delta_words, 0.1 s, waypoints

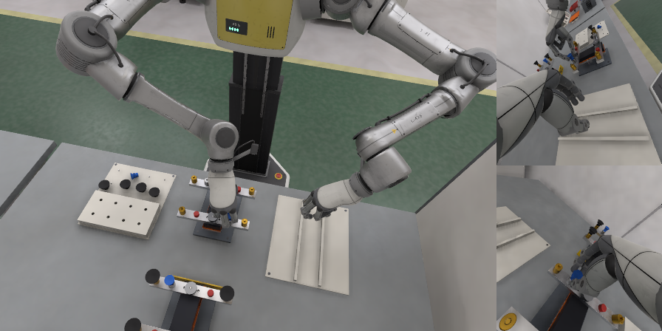R -11 732 373, 6 100 -2, 1 -2 -100, 12, tips 16 34 134, 28 62 135, 7 63 135, -11 47 60. L 240 726 388, 0 100 0, 98 0 18, 40, tips 14 -23 134, 26 -79 135, 7 -79 135, -11 -43 71. Base. Camera 860, 4 80 60, 100 -5 0

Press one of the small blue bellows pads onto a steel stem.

R up 5 tipright 1 close 12t500526490i495484493m500491496r500500500 L right 0 open 1t500501500i500500500m500500500r500500500 B500500500
